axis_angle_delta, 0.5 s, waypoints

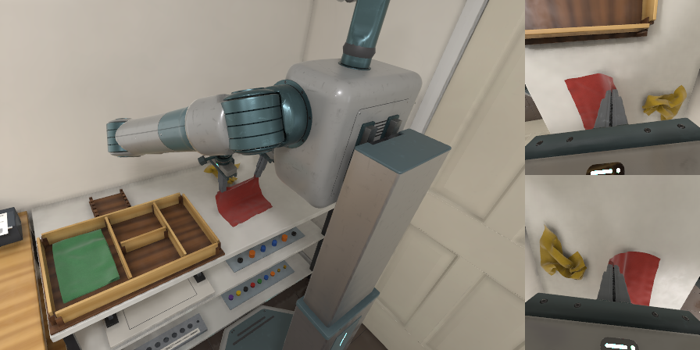R 527 -182 104, 16 13 -98, -99 6 -16, 2. L 509 19 105, 16 -13 -98, 99 6 15, 2. Base. Camera -319 550 855, 62 -56 -56, -60 -79 12

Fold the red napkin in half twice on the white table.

right position: 0.2 0.0 2.3; rotation: -0.66 0.74 0.11 5.0; gripper: 0.0
left position: 0.7 0.0 2.3; rotation: 0.67 0.69 -0.28 5.1; gripper: 0.0
base: 0.0 0.0 0.0
